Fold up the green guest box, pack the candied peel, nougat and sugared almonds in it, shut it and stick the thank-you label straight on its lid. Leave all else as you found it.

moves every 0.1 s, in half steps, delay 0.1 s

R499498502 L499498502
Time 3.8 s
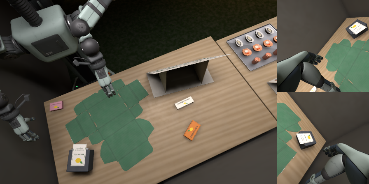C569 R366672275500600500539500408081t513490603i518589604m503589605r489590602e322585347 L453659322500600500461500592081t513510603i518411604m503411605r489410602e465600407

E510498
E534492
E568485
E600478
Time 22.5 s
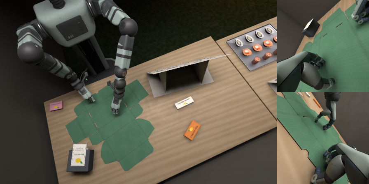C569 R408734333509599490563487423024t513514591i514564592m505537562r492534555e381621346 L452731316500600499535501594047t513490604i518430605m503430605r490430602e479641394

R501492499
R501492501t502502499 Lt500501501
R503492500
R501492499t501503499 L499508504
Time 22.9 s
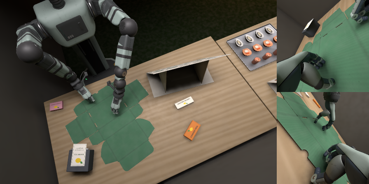C569 R408733333509599490563486423024t514514591i514564592m505537562r492534555e381620346 L452731316500600499535501594047t512490604i518430605m503430605r490430602e479641394

R500492500t500501500 L499508504t500502500
R499490501t499499501
R501488501t498499501
R501488501 L500506506t501502500
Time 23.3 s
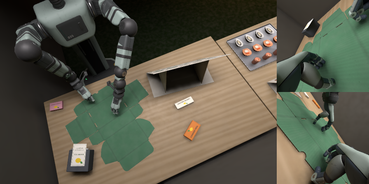C569 R408731333509599490563486423023t515515591i514564592m505537562r492534555e380618347 L452731316500600499535501594047t512491605i518430605m503431605r490430602e479641394

R501490501t499499500 Lm501499500
R500490500
L499508504
Lt500503500m500499500
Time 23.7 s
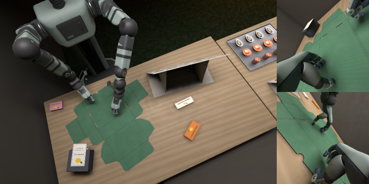C569 R408729332509599490563486423023t513515591i514564592m505537562r492534555e379616348 L452731316500600499535501594048t513490604i518430605m504430605r490430602e479641394

hold
hold
L500506506
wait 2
R499500501499502499500 L500500506t500507500i500497500m500495500r500497500
R496500502 L500494506t500511500i500492500m500490500r500493500
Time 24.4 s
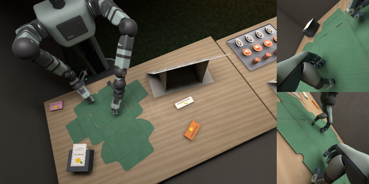C569 R408729332509599490563486423024t513514591i514564592m505537562r492534555e379616348 L452731316500600499535500594048t513491604i518430605m504430605r490430602e479641394

R492500503497502497500 L499488501500504500500t500513500i500488500m500486500r500490500
R487500502494502497500 L496484496500508500500t500510500i500489500m500487500r500489500
R484502502496502499500 L493490496500512500500t500508499i500492500m500490500r500490500
R487504502497502497500 L493496496500512500500t500507499i500492499m500493500r500492500
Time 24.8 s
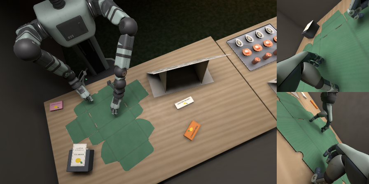C569 R407729332510599487561483423024t513514591i514564592m505537562r492534555e380617347 L451729316500600500539500592076t512505605i518417605m504415605r489418602e479640394

R489504500496502496500 L491498497500512500500r500493500
R490506502496504496500 L493498496500512500500
R492506500 L493498496500514500500
R493506502497502500500 L493498496500514500500
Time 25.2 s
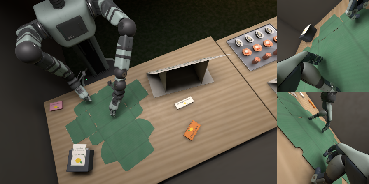C569 R404730332512598484559480422024t513514591i514564592m505537562r492534555e380619346 L450729315500600500547500588081t512511603i518412605m504410605r489410602e478640393

R493506499 L491500497500512500500
R496508499499500499500 L493506499500510500500
R499506499 L497512500
R499506501 L499514501
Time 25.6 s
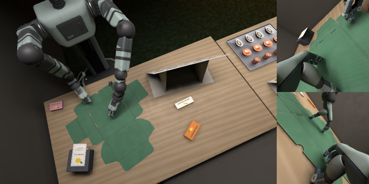C569 R403732331513598483558479422024t513514591i514564592m505537562r492534555e380621345 L449729314500600500555500584081t512511603i518412605m504410605r489410602e476642392

R499504501
hold
hold
L499502501
L499506501
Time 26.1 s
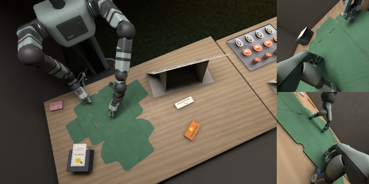C569 R403733331513598483558479422024t513514591i514564592m505537562r492534555e380622344 L449731314500600500555500584081t512511603i518412605m504410605r489410602e476643391

L499510501
hold
L499512504
hold
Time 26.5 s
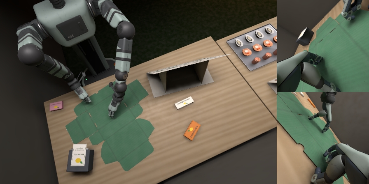C569 R403733331513598483558479422024t513514591i514564592m505537562r492534555e380622344 L449731313500600499555501584081t512511603i518412605m504411605r489410602e476644391

L499514504
Lm499499501
hold
L500514503t501499500m499498501
hold
L500516506
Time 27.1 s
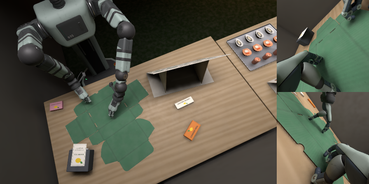C569 R403733331513598483558479422024t513514591i514564592m505537562r492534555e380622344 L448731313499600498555502584081t513511603i518412605m504412605r489410602e476644391

Lm499497501
hold
Lm499497501
Lt500499500
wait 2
Lt500499500m499497501
Lt500498500
R500502500 Lt501497501m499496501
hold
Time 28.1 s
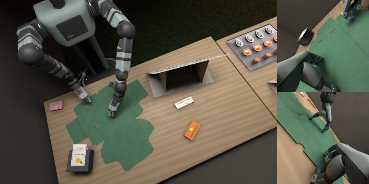C569 R403733331513598483558479422024t513514591i513564592m505537562r492534555e380622344 L449731313499600497555503584081t513509603i518412605m503411605r489410602e476644392

R499502499 Lt501496501
R500502497 L500516503t501497500
hold
R500502500 L499516501
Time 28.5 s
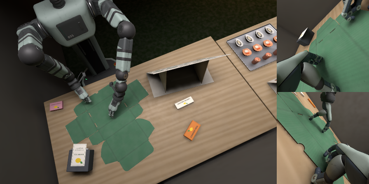C569 R403733331513598483558479422024t513514591i513564592m505537562r492534555e380623344 L449731314499600497555503584081t513508603i518412605m504411606r489410602e476644392

R500502500 Lm498496500
Lt500499501
R499502499 L499514504
Lm498495499
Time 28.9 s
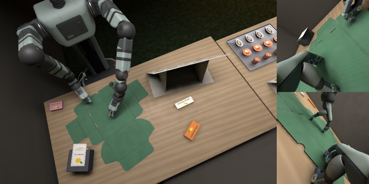C569 R403733331513598483558479422024t513514591i514564592m505537562r492534555e380623344 L449731313499600497555503584081t514506603i518412605m504411606r489410602e476644392

Lm498495499
Lt500500499
hold
hold
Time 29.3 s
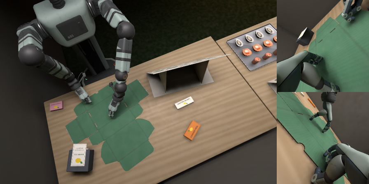C569 R403734331513598483558479422024t514514591i514564592m505537562r492534555e380623344 L448731313500600499555501584081t513506604i518412605m503409605r489410602e476644391

L500514503t500499500
Lt500499501m500499501
hold
Lm500499501
Lm500499500
Lm500500501
hold
Lm500500501
R501500499 Lt499499500
R503500497 Lm500501500
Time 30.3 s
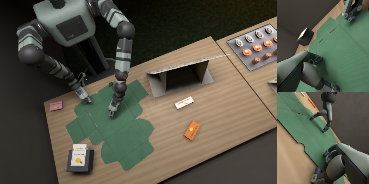C569 R403734331513598483558479422024t513514591i514564592m505537562r492534555e380623344 L449731313499600498555502584081t514507603i518412605m503409605r489410602e476644391

R504502496
R503502494
R503500494 Lt499499500m500502501
R504500496
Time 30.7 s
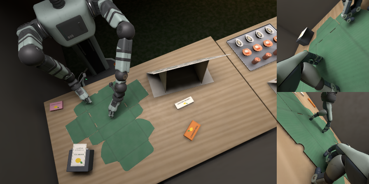C569 R404734331513598483558479422024t513514590i514564592m505537562r492534555e380623344 L449731313500600498555502584081t513507603i518412605m503409605r489410602e476644391

R504500496t500501500
R505500494 L500516506
R504500493 Lm500503501
R504500493 Lt499500500
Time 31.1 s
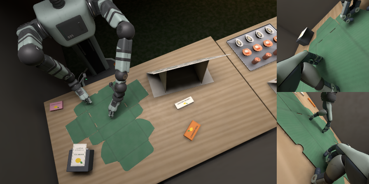C569 R404734330512598483558479422025t513513591i513564592m505537562r492534555e380623344 L448731313500600498555502584081t513507603i518412605m503409605r489410602e476644391

hold
R504500496t500502499 L500516506t500499500m501504502
Rt500503499
hold
Lm501504502
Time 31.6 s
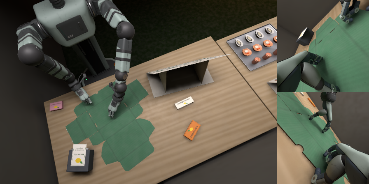C569 R404734329512598483559479422025t513513591i514564592m505537562r492534555e380623344 L448731313500600498554502584081t513508603i518412605m503409605r489410602e476644391

Rt501503499 Lm501505502
Lm502505502
hold
hold
Rt502504499 Lm501506502
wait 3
Rt502504499 Lm502506501
hold
Rt502505499
Lm502507501
hold
Rt502505499
hold
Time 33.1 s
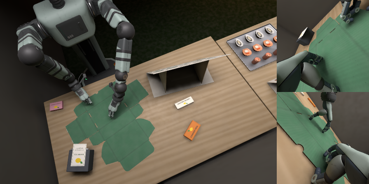C569 R404734329512598483559479422024t513514590i514564592m505537562r492534555e380623344 L449731313500600498554502584081t513508603i518412605m503410605r489410602e476644391

R506496497t503505499 Lm501507502
R506494497
R506494497
R506492497
R506490497 Lm502508502
